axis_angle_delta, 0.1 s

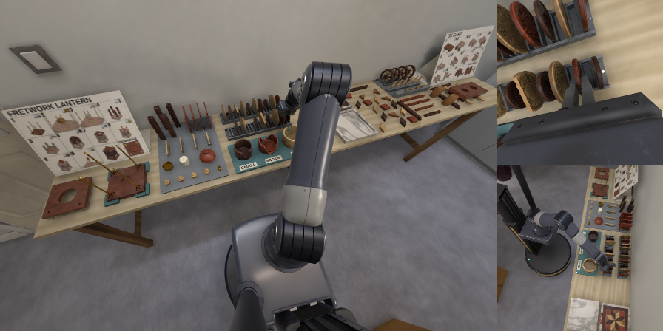R 678 -189 875, 41 5 -91, 12 -99 0, 8. Base. Head -12 57. Camera 10 139 1486, 53 -11 -84, -20 -98 0

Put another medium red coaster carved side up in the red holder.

position: 0.0 0.0 0.5; rotation: -0.29 -0.94 -0.20 0.1; gripper: 0.0
base: 0.0 0.0 0.0
